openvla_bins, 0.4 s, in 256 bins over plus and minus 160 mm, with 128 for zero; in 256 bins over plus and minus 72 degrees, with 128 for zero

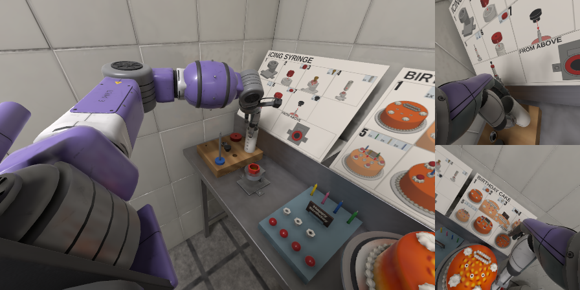R 360 38 71, 0 82 58, 85 -31 43, 96, tips 15 -12 123, 21 106 124, 4 106 125, -13 107 122. L 133 -53 644, 0 82 58, -31 55 -78, 36, tips 15 -23 124, 24 -74 125, 6 -74 125, -10 -40 62. Base. Head 58 35. Camera 458, 0 -82 -58

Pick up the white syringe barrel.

128 128 128 128 128 128 255 128 128 128 128 128 128 128 128 128 128 128 128 128 127 127 128 128 128 55 127 139 134 128 121 130 128 121 131 128 127 125 128 128 128 128 128
